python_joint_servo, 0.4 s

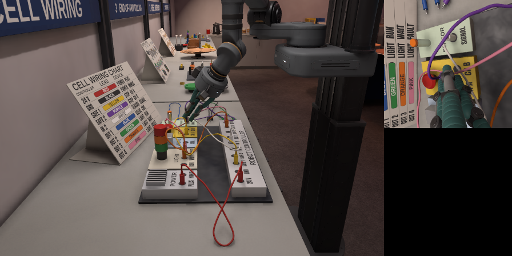R joints 17 -76 55 125 103 -41 37, 500 113 100, 48 -31 -82, -79 -56 -26, 16. Torso joints 859. Base. Camera 458 1173 475, 3 -93 -37, -100 -2 -2
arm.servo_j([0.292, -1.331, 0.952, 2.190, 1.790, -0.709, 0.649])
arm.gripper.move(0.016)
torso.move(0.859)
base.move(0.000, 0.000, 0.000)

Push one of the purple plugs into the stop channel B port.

arm.servo_j([0.315, -1.367, 1.017, 2.153, 1.748, -0.703, 0.710])
arm.gripper.move(0.008)
